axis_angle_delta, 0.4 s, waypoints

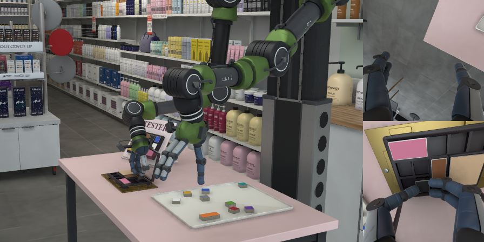R 439 -297 888, 0 0 -100, -32 -95 1, 17, tips 0 -17 129, 12 17 131, -12 17 131. L 736 220 1065, 30 0 -95, -95 0 -30, 126, tips 0 75 145, 12 -74 147, -12 -74 147. Base. Camera 1583 1071 1439, -69 -70 -19, -71 70 1

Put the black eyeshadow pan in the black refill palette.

right position: 0.0 0.0 -0.3; rotation: -0.23 -0.84 -0.49 0.1; gripper: 0.2; thumb: 0.0 0.6 -0.3; index: 0.0 -0.5 -0.3; middle: 0.0 -0.6 -0.3
left position: 0.0 0.0 0.0
base: 0.0 0.0 0.0
